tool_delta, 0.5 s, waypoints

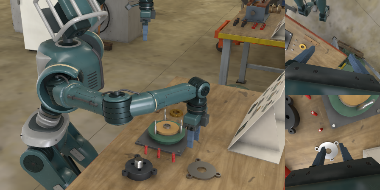R 195 731 1136, 0 100 0, 49 0 87, 44. L 24 527 1747, 0 100 0, 4 0 100, 110. Base. Camera 822, 1 44 90, 100 -2 0

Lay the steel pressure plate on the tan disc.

R447469547500499492500 L500500500
